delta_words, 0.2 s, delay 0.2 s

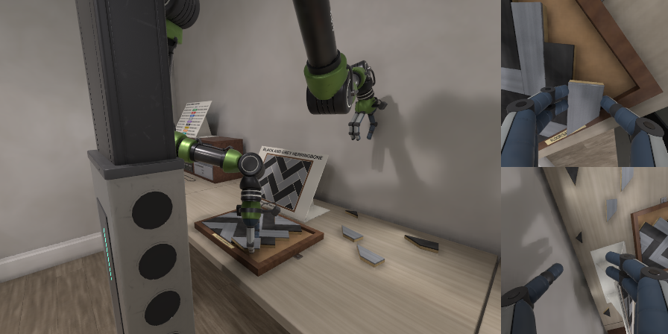R 442 85 937, -3 100 0, -89 -3 -45, 60, tips 0 -39 145, 12 38 147, -12 38 147. L 2 385 670, 2 97 23, -9 23 -97, 43, tips 0 31 145, 12 -29 147, -12 -29 146. Base. Camera 1235, 0 21 98, 100 1 0

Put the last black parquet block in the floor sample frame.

R right 0 open 1t500500500i500500500m500500500 L right 1 down 11 tipaway 0 close 15t500492499i500507499m500507499 B500500500
